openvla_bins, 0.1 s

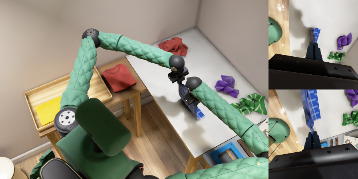R 351 78 1626, 22 48 85, 86 -51 7, 4. L 274 -43 1715, 22 48 85, 86 -51 7, 3. Base. Camera 1620, -4 -57 -82

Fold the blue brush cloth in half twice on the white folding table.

134 120 123 125 124 131 15 134 121 123 124 123 132 2 128 128 128
